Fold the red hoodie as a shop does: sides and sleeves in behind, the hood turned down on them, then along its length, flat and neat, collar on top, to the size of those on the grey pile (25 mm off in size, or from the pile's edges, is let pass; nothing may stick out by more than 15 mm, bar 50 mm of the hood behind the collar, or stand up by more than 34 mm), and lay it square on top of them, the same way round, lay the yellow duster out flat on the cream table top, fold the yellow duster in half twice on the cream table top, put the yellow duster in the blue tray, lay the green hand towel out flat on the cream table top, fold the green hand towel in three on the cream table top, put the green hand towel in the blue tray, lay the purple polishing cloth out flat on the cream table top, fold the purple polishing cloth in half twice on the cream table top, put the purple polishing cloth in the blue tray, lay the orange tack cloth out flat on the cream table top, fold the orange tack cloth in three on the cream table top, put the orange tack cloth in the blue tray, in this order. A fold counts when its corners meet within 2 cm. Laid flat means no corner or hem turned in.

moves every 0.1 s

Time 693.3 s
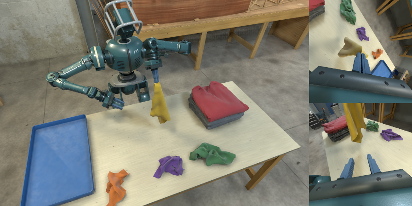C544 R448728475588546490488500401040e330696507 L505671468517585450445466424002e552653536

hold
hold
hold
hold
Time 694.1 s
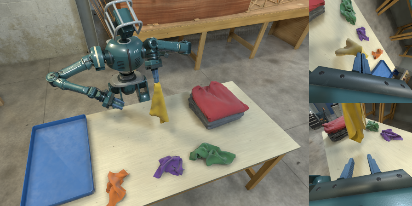C544 R448728475588546490489500401040e330696507 L505671468517585450445466424002e552653536

hold
hold
hold
hold
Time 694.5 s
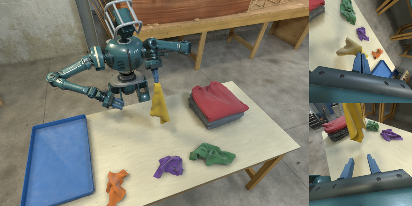C544 R448728475588546490489500401040e330696507 L505671468517585450445466424002e552653536

hold
hold
hold
hold
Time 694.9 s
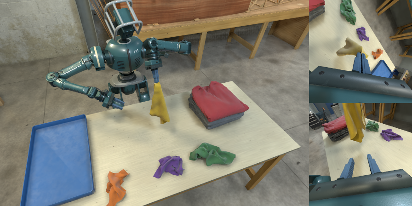C544 R448728475588546490489500401040e330696507 L505671468517585450445466424002e552653536

hold
hold
hold
hold
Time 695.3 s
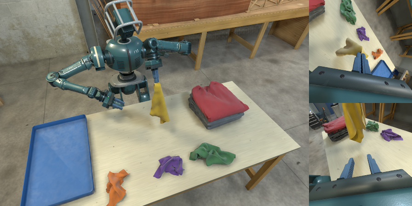C544 R448728475588546490489500401040e330696507 L505671468517585450445466424002e552653536

hold
hold
hold
hold
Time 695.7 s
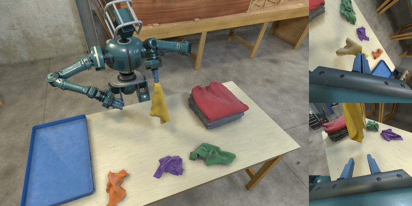C544 R448728475588546490489500401040e330696507 L505671468517585450445466424002e552653536

hold
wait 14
R493500497499497506500 L491506496501501500500
R486500493496495511500 L482512492502502500500
R483500491495495513500 L478514489502502499500
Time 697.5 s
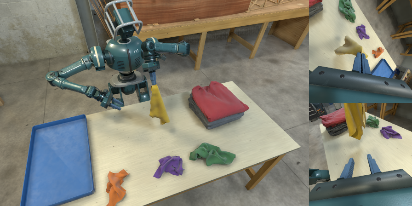C544 R444728473583555492494495400040e330694507 L500674465516586452443468424002e550653533

R483500491495495513500 L479513489502502500500
R483500491495494513500 L480514490502502500500
R482501491495494514500 L480514490502503499500
R481501491495494514500 L479514490503503499500
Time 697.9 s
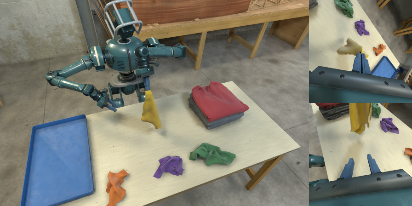C544 R436728469570571494504487401040e330693506 L491680460515588454440471425002e542655527

R482501491495494513500 L482514491503502500500
R490500494495493511500e506497491 L493517496502502500500
R498500496495492510500 L506519501502503500500
R501500497495491509500 L512519504502503500500
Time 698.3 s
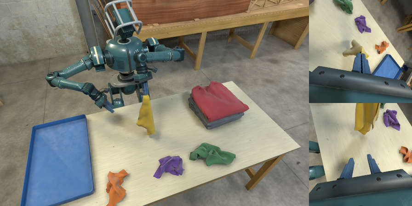C544 R433729466558581495519481404040e333692502 L490688459514589457437474427002e540658525

R501501498495490509500 L511519504503502500500
R500501498495490509500 L510519504503502499500
R501500498495491509500 L511519504503503499500
R501500497495491509500 L512519504503503499500
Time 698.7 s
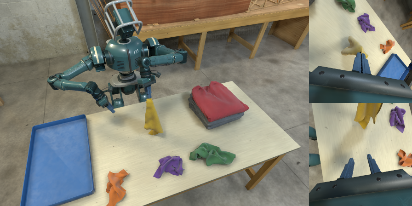C544 R433729466548588496535477409040e338693497 L495697461513591460434478428002e546663526

R501500497496490509500 L512520504502502500500
R503501498496490508500 L514522505503503500500
R507501499496490506500 L519523507504503500500e516510510
R509502499497490505500 L520524509504503500500
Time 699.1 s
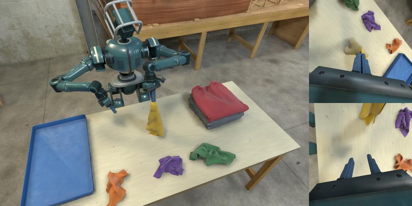C544 R435729465538592497552476418040e344694491 L502707464511593464431481430002e552668530

R508502499497489505500 L520525509503504500500
R508503499497489505500 L520524509503504499500
R509502499497489505500 L520524509504504499500
R509502499497489505500 L520524509504503500500
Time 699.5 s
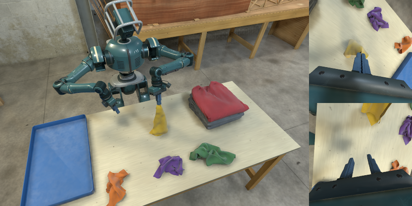C544 R439730464531595499567477429040e350695486 L511718468510594469427486433002e559674535

R508502499497490505500 L520525509504503500500
R508502499497490505500 L521525509504504500500
R508502499497489505500 L521523508504504500500
R508502498497489505500 L521524509503503500500
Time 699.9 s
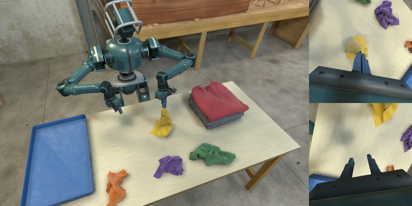C544 R442731464524597499579480442040e357695482 L520728472508596474423489437002e564679542

R507501499497489505500 L521524509503503499500
R507501501498488504500 L523524510504504499500
R508502502498488503500 L525525511504504500500
R509503502498487504500 L524525512503504500500
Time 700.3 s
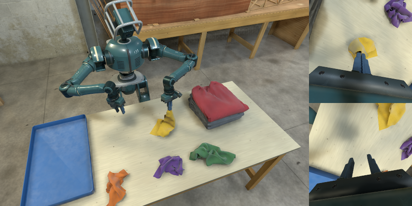C544 R446732464518598499589483458040e363695479 L530740477507597478420493441002e569684549

R509502503498486504500 L524525513503505500500e510507519
R508502503499487503500 L524525513503505500500
R508503502499487503500 L524524513503504500500
R509503502498487503500 L524524513503504500500
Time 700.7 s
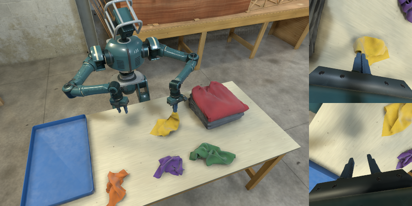C544 R449733465513599500597488478040e369694477 L541751482506598482416495446002e573688557

R509501502498487503500 L524524513503505500500
R508501503498487503500 L524524513503505500500
R507502503499488503500 L522522512503504500500
R505502501499492502500 L513513508502502500500
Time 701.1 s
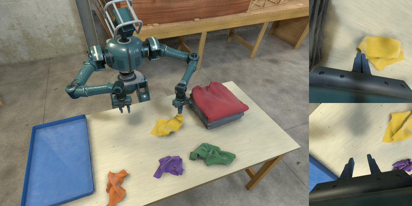C544 R453734467508600500600492497040e374693475 L551761488504599487412497452002e575691564

L504504503
L500500500
hold
hold
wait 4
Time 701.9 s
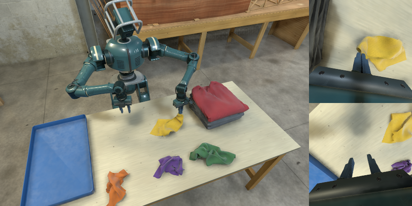C544 R453734466508600500600492498040e375693475 L551761488504599487412497452002e575691564

R516511499500496500490
R533521497500493501500
R539525496500492502500
R539524496499491501500
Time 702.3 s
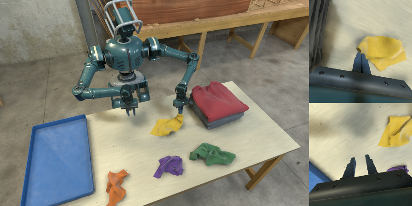C544 R464741465506600501600493507030e387696473 L551761488504599487412497452002e575691564

R539524496499491501500
R537524496499491501500
R538525496499491501500
R539525497499491501500
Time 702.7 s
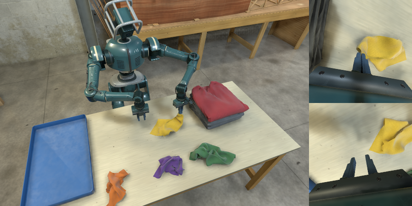C544 R481752464504600501598496521030e405700474 L551761488504599487412497452002e575691564

R539525497499491500500
R537525497499492500500
R528526497499494501500
R518527498500496502500
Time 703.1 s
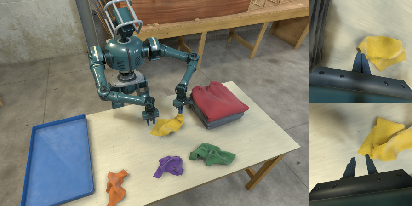C544 R497764463502600500595498532030e422703480 L551761488504599487412497452002e575691564

R513528497500498502500
R511525497500498501500
R507516498
hold
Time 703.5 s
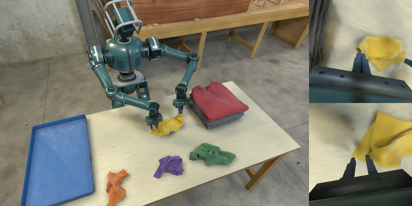C544 R501774462500600501594499535030e431706486 L551761488504599487412497452002e575691564

R500500500499500500500
hold
R499501499
R498509499
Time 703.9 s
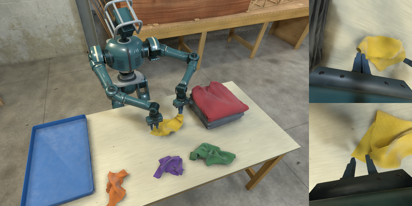C544 R501774462500600500594500535030e431706485 L551761488504599487412497452002e575691564

R497519500500500501500
R497522500
R498521500499500500500
R499513500
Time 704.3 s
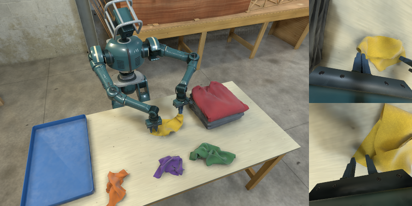C544 R500783462499600500594501535030e432710488 L551761488504599487412497452002e575691564

hold
hold
hold
R500501500
R500502500
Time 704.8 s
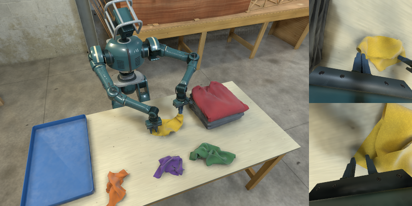C544 R500784462499600500594501535030e432710488 L551761488504599487412497452002e575691564

R500503500
R500503500
R500504500
hold
hold
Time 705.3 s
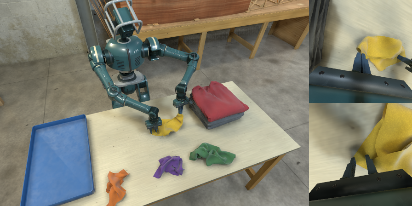C544 R500785462500600499594501535029e433711488 L551761488504599487412497452002e575691564

hold
R499504500500500500492
R499503500
hold
hold
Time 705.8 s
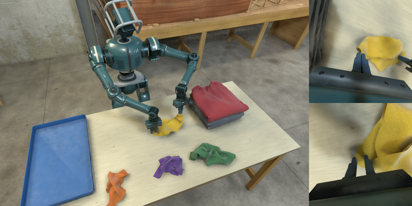C544 R500785462500600499594500535022e432711488 L551761488504599487412497452002e575691564

R499504500500500500494
hold
hold
R499503500
R499503500500500501493
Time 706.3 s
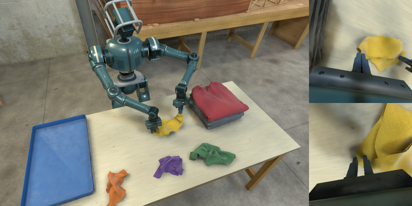C544 R500785462500600499594500535016e432711488 L551761488504599487412497452002e575691564

hold
R500504500
hold
R499503500501500500497
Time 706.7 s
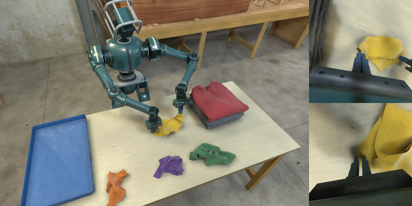C544 R500785462499600499593501536010e433710489 L551761488504599487412497452002e575691564

hold
R499504500500501500503
hold
R499503500500500500495
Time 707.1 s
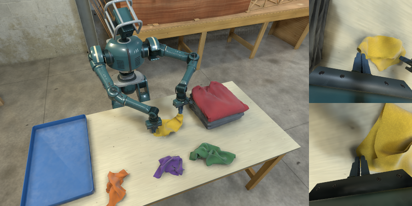C544 R500785462500600500594501535005e433710488 L551761488504599487412497452002e575691564

hold
R499504500
hold
hold
hold
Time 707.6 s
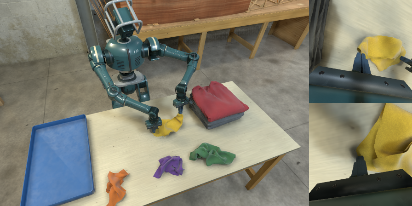C544 R500785462500600500593501536000e433711488 L551761488504599487412497452002e575691564

R499497499
R498490498501501500540
R498486498500500500540
R497487499500500500540
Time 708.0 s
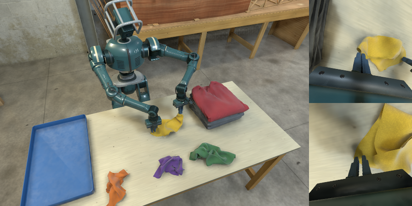C544 R499780461500600500593501535015e431709487 L551761488504599487412497452002e575691564

R496489499500500500540
R496490498
R498493499
hold
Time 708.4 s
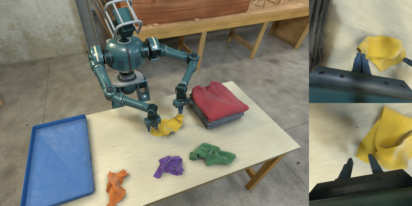C544 R498777461500600500594500535050e428707484 L551761488504599487412497452002e575691564

hold
hold
R500508500
R501516500501500500500
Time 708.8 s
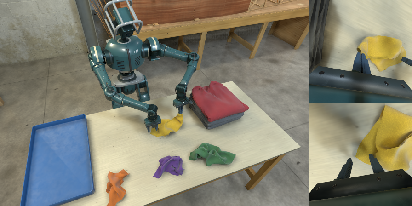C544 R498779461500600500594500535050e429708485 L551761488504599487412497452002e575691564

R502518501
R502515501500500499500
R501510501
hold
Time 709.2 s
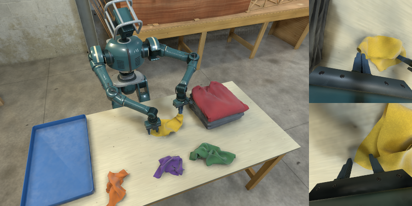C544 R499785461500600501594500535050e431710487 L551761488504599487412497452002e575691564

R500500500
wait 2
R500501499
R500503500
R500504501
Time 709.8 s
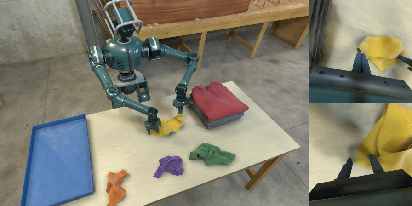C544 R499785461500600500594499535050e431711487 L551761488504599487412497452002e575691564

hold
hold
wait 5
R500503500501500500500
R500503500501500499500
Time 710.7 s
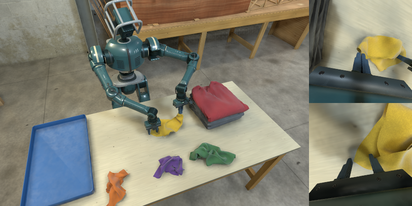C544 R499785461501600501594499535050e431711487 L551761488504599487412497452002e575691564

hold
R499504501
hold
hold
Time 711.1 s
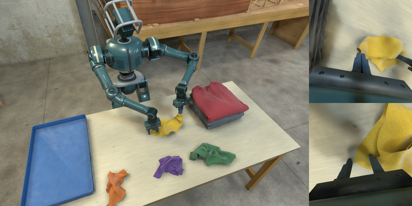C544 R499785461502600501594498535050e430711487 L551761488504599487412497452002e575691564

hold
R500504501501500500494
R502504501
R503503502501500499491
R504503502
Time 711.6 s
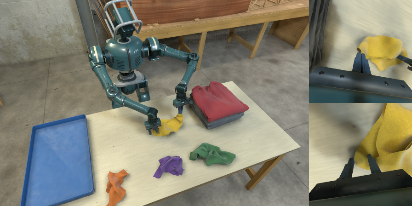C544 R499785461502600501594498535038e431711487 L551761488504599487412497452002e575691564

R504503503500500500490
R506503503500499499490
R504504502500500500494
R503504502501500500500
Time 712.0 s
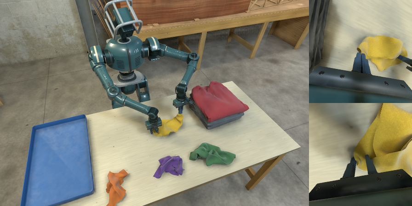C544 R501785462502600501594497535026e433711488 L551761488504599487412497452002e575691564

R503503502501499500490
R503503502500500500500
R502504502500500500494
R503504502
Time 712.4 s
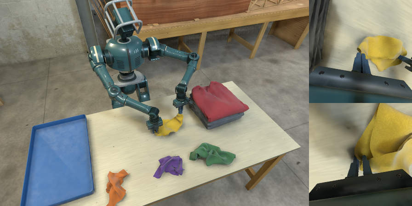C544 R503785462503600502594496535011e434711489 L551761488504599487412497452002e575691564

R503504502500500500496
R503504502
R502503502
R502504502
